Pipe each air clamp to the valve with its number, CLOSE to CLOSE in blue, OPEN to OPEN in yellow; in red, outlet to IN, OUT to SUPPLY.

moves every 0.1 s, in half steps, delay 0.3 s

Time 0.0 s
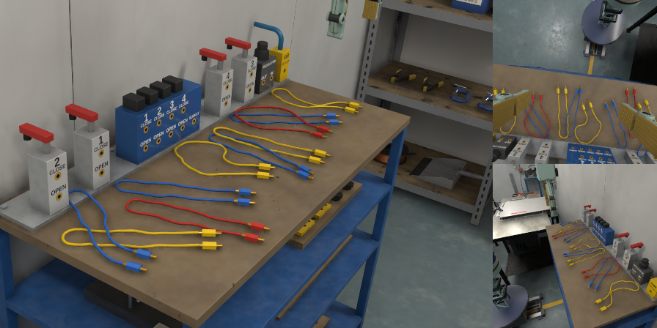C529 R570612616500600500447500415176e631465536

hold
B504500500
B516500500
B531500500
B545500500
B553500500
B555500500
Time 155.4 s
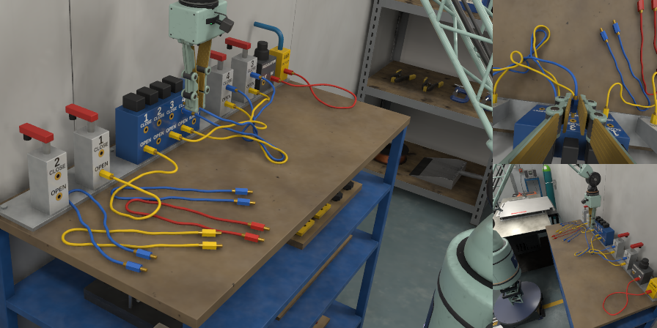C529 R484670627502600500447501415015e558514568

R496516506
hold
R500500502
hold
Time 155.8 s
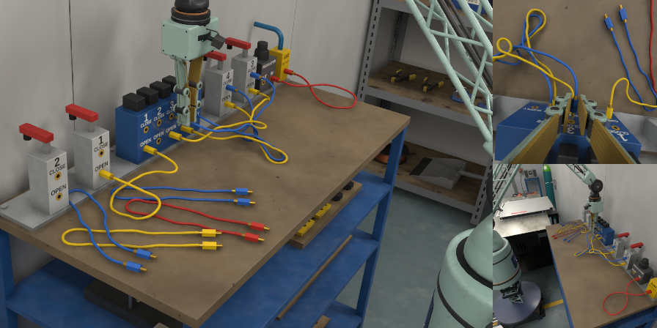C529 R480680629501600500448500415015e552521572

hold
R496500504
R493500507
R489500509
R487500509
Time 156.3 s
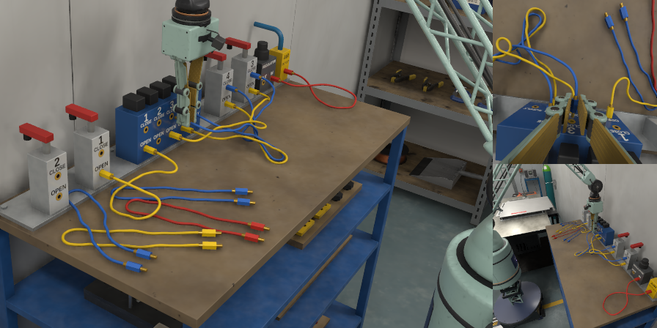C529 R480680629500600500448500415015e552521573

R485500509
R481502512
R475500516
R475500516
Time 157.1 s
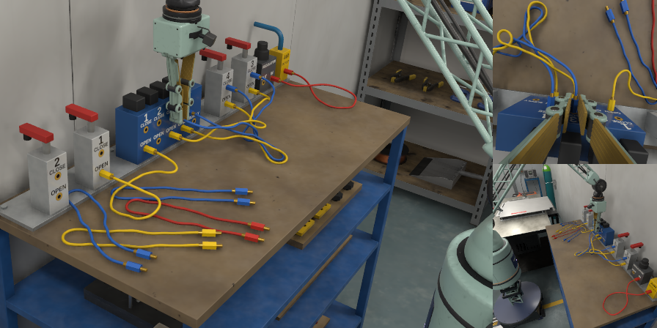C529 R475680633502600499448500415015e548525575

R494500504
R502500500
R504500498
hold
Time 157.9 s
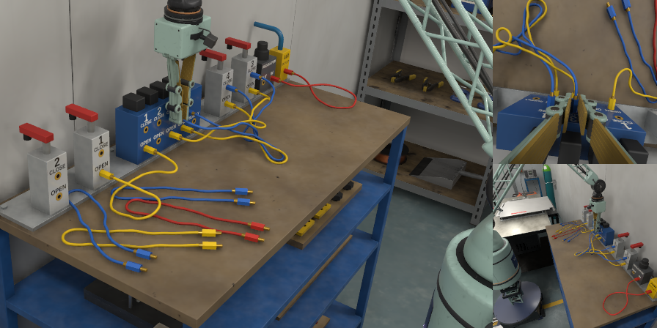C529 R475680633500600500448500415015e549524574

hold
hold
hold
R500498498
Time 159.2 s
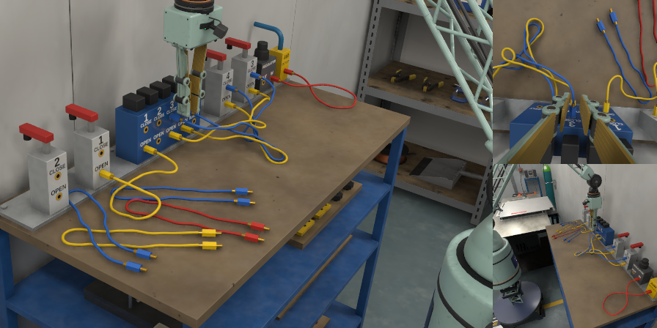C529 R482670627499600501440500420024e557515568

R535510413496576498500
R533514415496576496500
R531514417496576496500
R531514417496576498500
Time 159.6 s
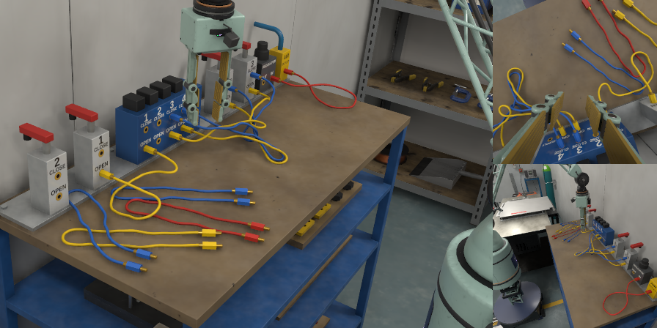C529 R493669609499600501409499458050e565505557

R533512417496574498500
R532514419498572498500
R529514417498572498500
R531512417496572500500
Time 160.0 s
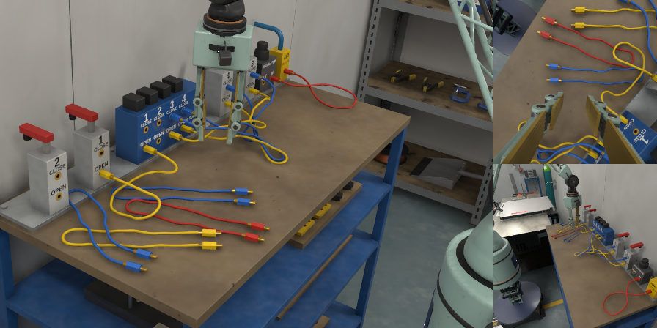C529 R500671592499600501401499512050e568500548

R532512421496572500500
R532512421496572500500
R532516421496572498500
R532520421496570498500
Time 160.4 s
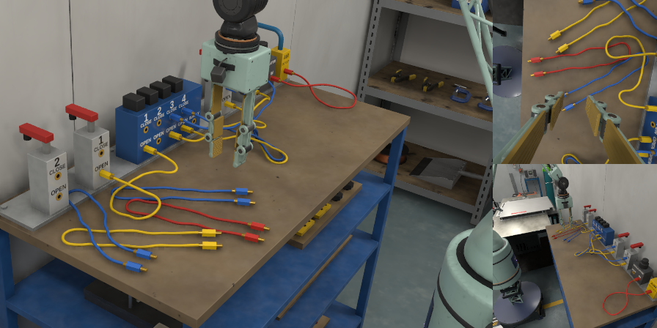C529 R507674575499600502421499561050e571496540

R530530423496570498500
R528542426496570500500
R525550438496558500500
R518550452496544500500
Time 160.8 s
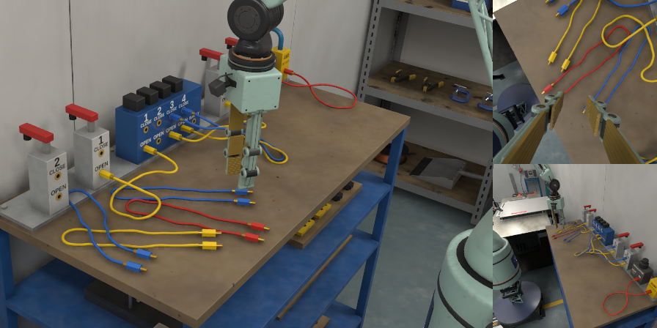C529 R514678558499600501463498593050e573494532

R512540471496530498500
R507526481498518498500
R503510492498508500500
hold
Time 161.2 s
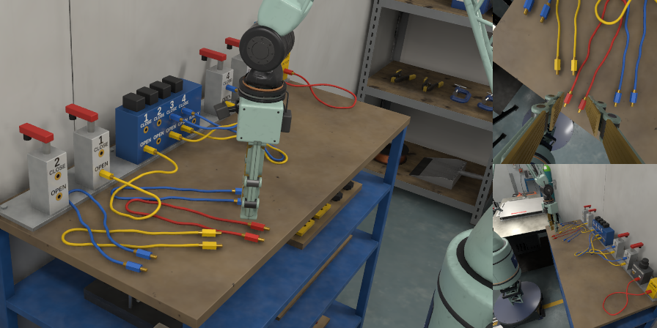C529 R519687545499600501505499600050e567496528

hold
hold
R500510500500500500478
R500520500
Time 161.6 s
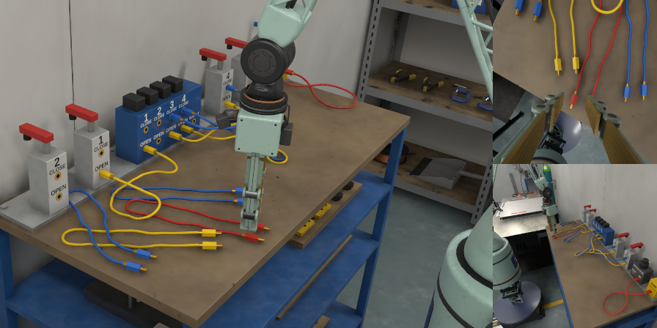C529 R520690543500600501514499599050e564497528

R498534500
R500538500
R498538500
R500530500
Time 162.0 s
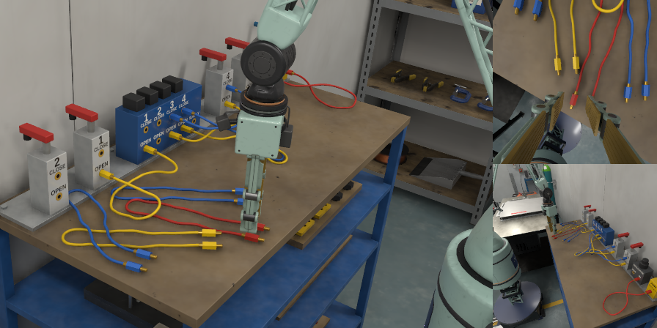C529 R520692543500600500514500599050e562498529

R500520500
R500512500
hold
R500502500
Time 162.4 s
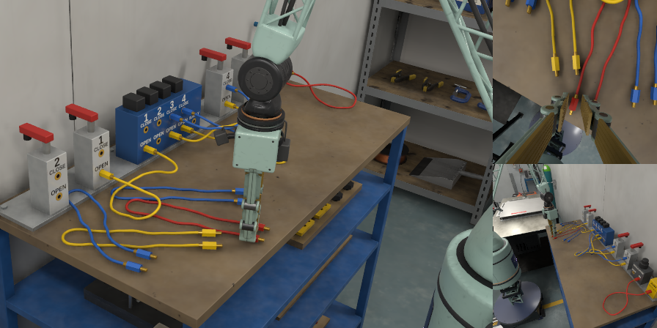C529 R520700543500600500514500599028e555503531

hold
R500500500500500500472
hold
hold
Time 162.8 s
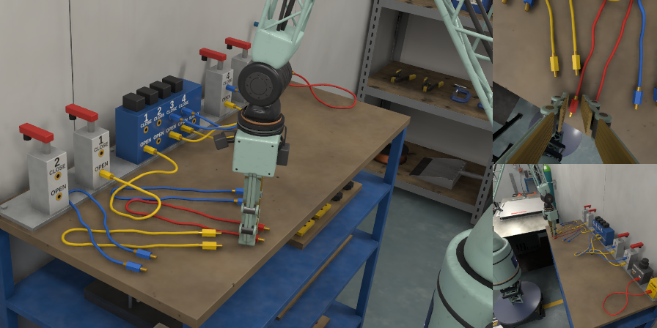C529 R520702543500600500514500599028e553504532

hold
hold
hold
hold
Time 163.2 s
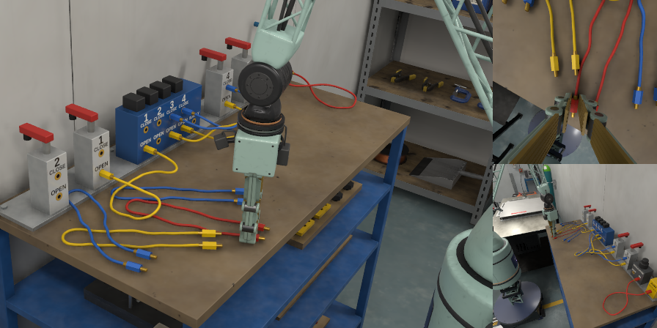C529 R520702543500600500514500599016e553504532

hold
R500494500500498500500
R500484502500496500500
R499466508500488500500
R497450518500478500500
R493428535500464498500
R490414551500452498500
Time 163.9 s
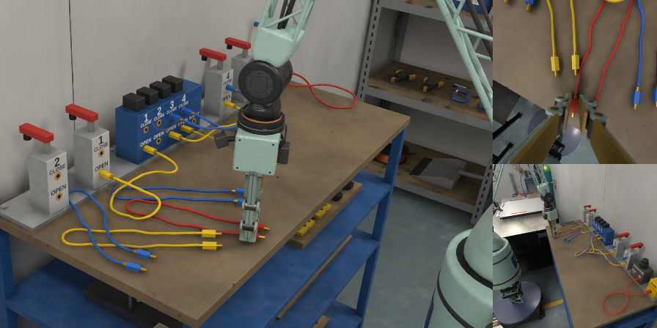C529 R520700543500600501512500599015e555503531

R489406563500440498500
R488408573500434498500
R486424579502432498500
R485444585502432498500
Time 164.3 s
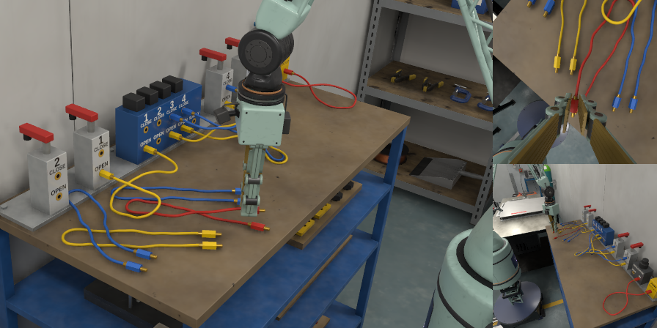C529 R519686550499600500487500599015e568496531

R483468590502432500500
R482484596502432500500
R482496598504432500500
R482502600504430500500
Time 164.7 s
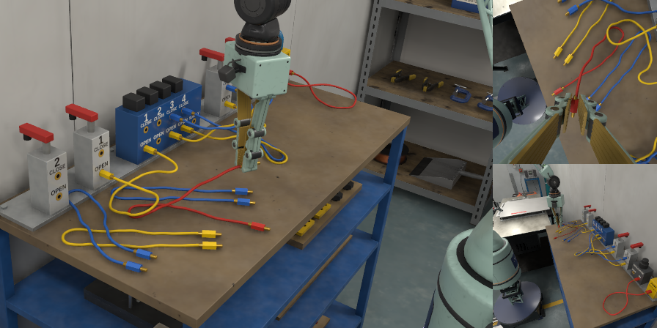C529 R516670565500600499442501582015e579491534

R482504602504430500500
R480506606504430502500
R482506606504430502500
R481506608504428502500
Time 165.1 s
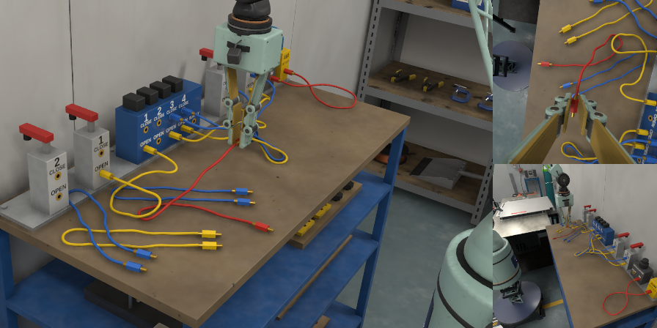C529 R512667585500600498410501543015e577495544

R480506606504428502500
R480506606504428502500
R481506608504428502500
R481506610504426502500
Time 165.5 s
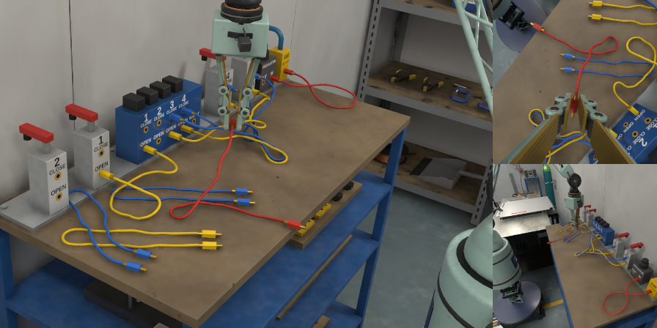C529 R507668607500600498400500493015e573501557

R479512608504428502500
R476524600504434502500
R477542582506448502500
R477558560506466502500
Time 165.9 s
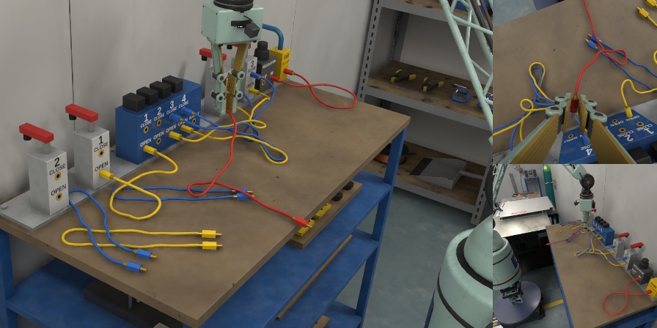C529 R503669630501600498418499443015e569508570

R477570538506482502500
R478576524
R479572514
R485558507502500502500
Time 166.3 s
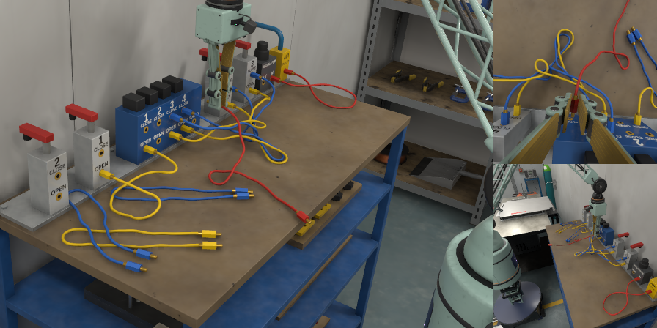C529 R498676647501600498445499416015e563519582

R490538505
R494520502
R496508502
hold
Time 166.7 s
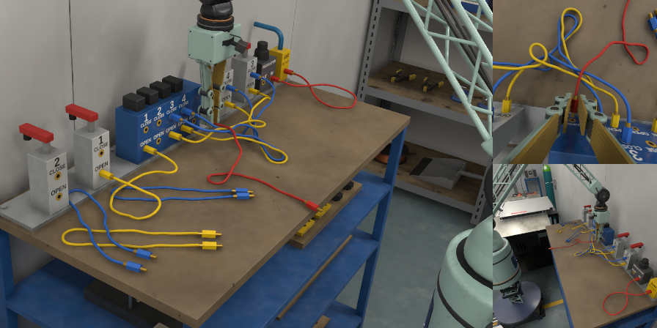C529 R494690650501600499448500415015e556528588

hold
hold
hold
hold
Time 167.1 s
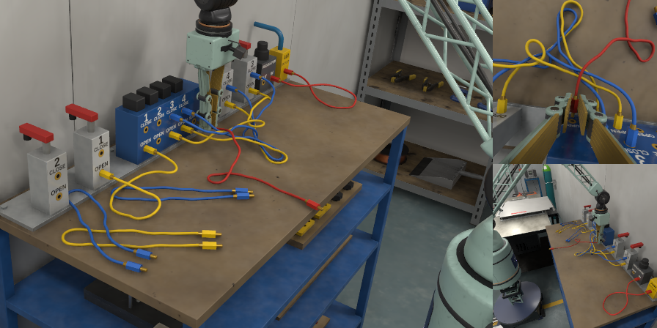C529 R493692651501600500448500415015e555530589

hold
R496500500
R492500503
R488500505
R485502509
R483502511
R481502512
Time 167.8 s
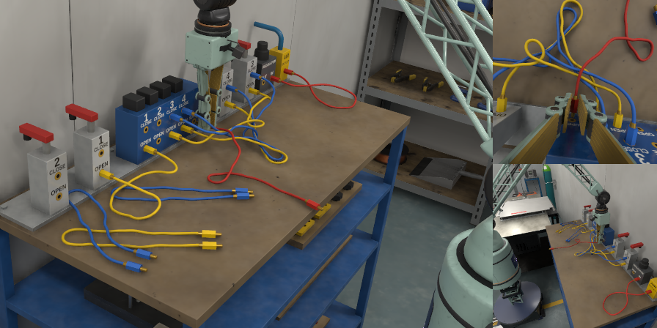C529 R492692651501600500448500415015e555530589

R475502516
R475502516
R477502514
hold
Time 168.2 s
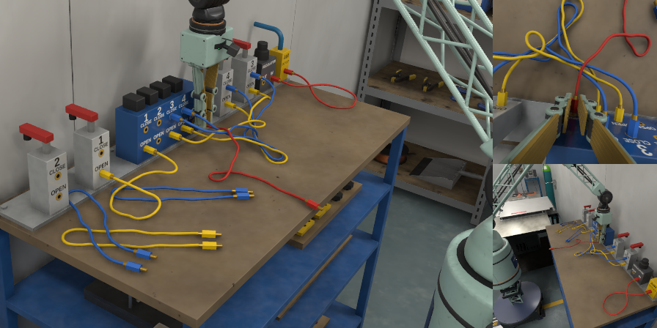C529 R489692653502600499448500415015e553532590

hold
hold
hold
R494502502
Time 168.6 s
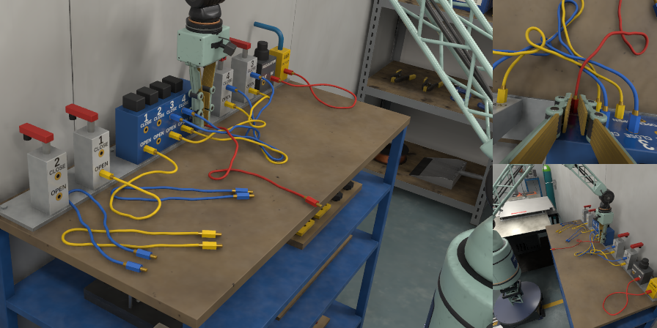C529 R488692654502600499448500415015e551534591

R502502498
R504502496502500504500
hold
hold
